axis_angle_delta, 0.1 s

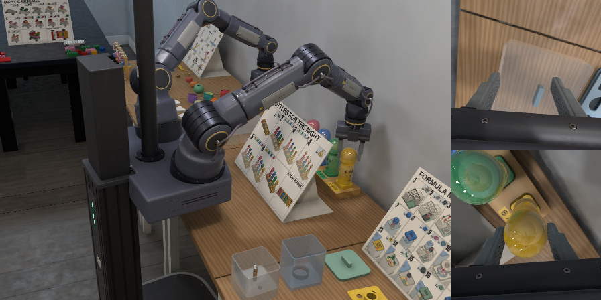R 628 -186 149, 0 0 -100, 74 -67 0, 55. L 597 313 190, 0 -1 -100, -100 -4 0, 69. Base. Camera -496 -1265 954, 44 76 -47, 87 -49 3

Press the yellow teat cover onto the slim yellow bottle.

right position: 0.0 0.0 -0.5; rotation: -0.44 0.90 0.07 0.1; gripper: 6.9
left position: 0.0 0.0 0.0
base: 0.0 0.0 0.0
